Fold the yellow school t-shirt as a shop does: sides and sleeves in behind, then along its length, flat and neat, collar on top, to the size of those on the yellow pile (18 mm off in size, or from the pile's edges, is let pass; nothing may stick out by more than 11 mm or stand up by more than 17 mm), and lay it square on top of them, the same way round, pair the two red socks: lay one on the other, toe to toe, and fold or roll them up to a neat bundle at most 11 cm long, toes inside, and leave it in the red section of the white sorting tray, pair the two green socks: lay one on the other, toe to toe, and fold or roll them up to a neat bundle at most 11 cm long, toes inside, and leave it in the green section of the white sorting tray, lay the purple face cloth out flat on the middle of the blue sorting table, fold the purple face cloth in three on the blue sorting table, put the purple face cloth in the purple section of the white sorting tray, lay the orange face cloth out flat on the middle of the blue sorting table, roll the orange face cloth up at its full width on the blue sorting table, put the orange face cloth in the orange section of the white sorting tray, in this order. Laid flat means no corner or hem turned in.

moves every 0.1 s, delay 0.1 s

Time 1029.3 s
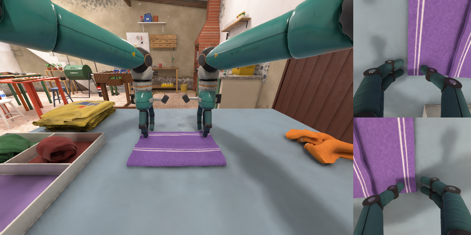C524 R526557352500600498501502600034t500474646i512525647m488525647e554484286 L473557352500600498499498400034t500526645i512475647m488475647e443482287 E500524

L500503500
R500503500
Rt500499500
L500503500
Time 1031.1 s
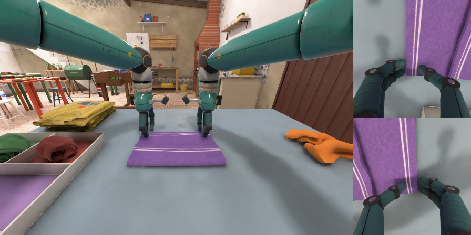C524 R526558352500600501501499600027t500478645i512522646m488523646e560484286 L473557351500600503499503400026t500522645i512478646m488478646e437480287 E500524

R500502498t500503501i500496500m500496500 L500502498t500496499i500503499m500503499
R500502498t500499500i500501500m500499500 L500502498t500493498i500506498m500506498
R500503498t500503499i500498499m500497499 L500502498
R500503498t500506499i500495499m500495499 L499502498t500495499
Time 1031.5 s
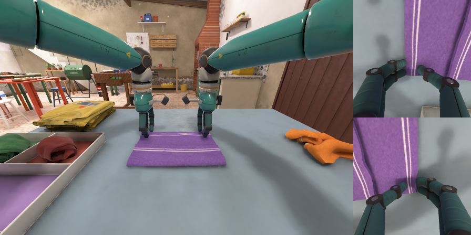C524 R526557351500600501501499600021t500481645i512519646m488519646e562484286 L473558350500600503499503400016t500516643i512483645m488483645e435480287 E500524

R500502498t500507498i500493498m500493498 L499502498t500497500i500503500m500503500
R500502498 L500502498
R501502498t500505499i500496499m500496499 L500502498t500498500i500503500m500503500
R501502498i500497500m500497500 L500502498t500498500m500503500
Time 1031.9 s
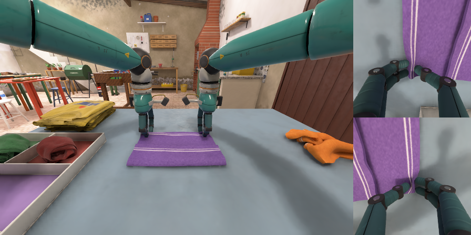C524 R525558349500600501501499600009t500488643i512513644m488513645e563484286 L473558349500600503499503400008t500512642i512486645m488486645e434480287 E500524

R501502498 L500503498t500498500i500503500
R500502498t500502500i500497500m500497500 L500503498t500498500m500502500
R500502498t500502499i500496499 L500503498i500502500m500503500
R500503499m500497499 Li500502500
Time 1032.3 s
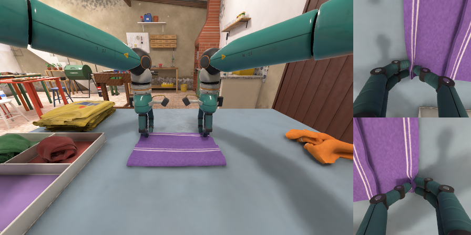C524 R526558349500600502501498600005t500490643i512512645m488512645e565484286 L473558348500600503499503400003t500509642i512489645m488488645e433479287 E500524

Rt500503500m500497499 Lt500499501i500502500
Lt500498500m500503499
Li500503500
Ri500496499m500497499 Lt500498500m500504499
Rm500496499 Li500503499
Rt500503499 Li500503499
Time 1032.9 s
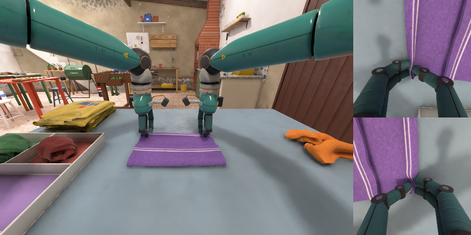C524 R526558349500600502501498600003t500491643i512511645m488510645e565484286 L473558348500600503500503400002t500508643i512490645m488489646e433479287 E500524

Lt500497500m500505499
hold
Ri500495499 Li500504499
R500500499 L500500499t500497499
R500494498501500500500 L499494498501500500500m500506498
R500488496503500500500t500503499m500496499 L499489496502500500500
R501484493503499500500t500503499 L499484494503500500500t500496499
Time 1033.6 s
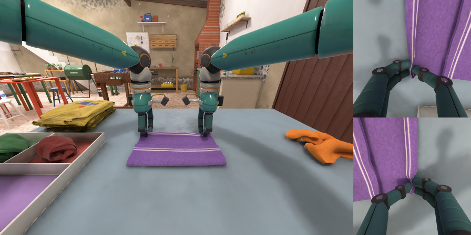C524 R526555347500600504501496600000t500492643i512508645m488509645e568482286 L473555347500600504499504400002t500508643i512490646m488489646e430477287 E500524

R501485490502499500500t500503499i500497499 L500485491503500500500
R501488489502500500500m500497499 L500488489i500505498
R500490487502500500500 L500489487501500500500m500506498
R500491484502500500500 L500489486502500500500
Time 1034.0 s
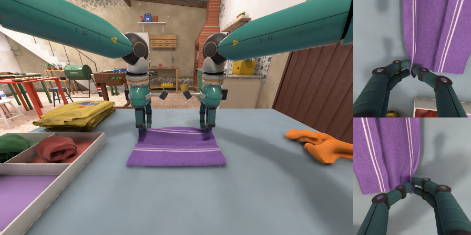C524 R526550343500600507501493600000t500492643i512508645m488508645e576479285 L473549343500600508499508400002t500508644i512490646m488489646e423472286 E500524

R500492482502500500500 L501491484502500500500
R500492481502500500500 L501492482502500500500
R500494481502500500500 L501494481502500500500
R500496482502500500500 L500496482502500500500
